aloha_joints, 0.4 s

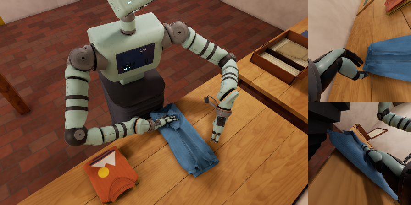R joints 62 39 -96 110 20 -15 42, 306 52 751, 2 34 -94, 6 94 34, 25, tips 47 87 62, 23 121 81, 4 129 86. L joints 47 55 -35 106 85 -77 30, 526 182 902, 0 0 -100, -76 65 0, 24, tips 12 -21 105, 18 -58 106, 4 -58 105. Torso joints 233. Base. Camera 802 -265 1713, -55 29 -78, 46 89 0
[0.820, 0.952, -0.604, 1.855, 1.477, -1.352, 0.515, 0.30, 0.012, -0.021, 0.105, 0.018, -0.058, 0.106, 0.004, -0.058, 0.105, 1.080, 0.673, -1.681, 1.920, 0.348, -0.266, 0.739, 0.31, 0.047, 0.087, 0.062, 0.023, 0.121, 0.081, 0.004, 0.129, 0.086, 0.233, 0.000, 0.000, 0.000]

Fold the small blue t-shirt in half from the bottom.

[0.820, 0.952, -0.604, 1.856, 1.478, -1.352, 0.515, 0.30, 0.012, -0.021, 0.105, 0.018, -0.058, 0.106, 0.003, -0.058, 0.105, 1.106, 0.689, -1.677, 1.963, 0.373, -0.296, 0.755, 0.31, 0.046, 0.087, 0.062, 0.023, 0.120, 0.082, 0.004, 0.129, 0.086, 0.233, 0.000, 0.000, -0.001]
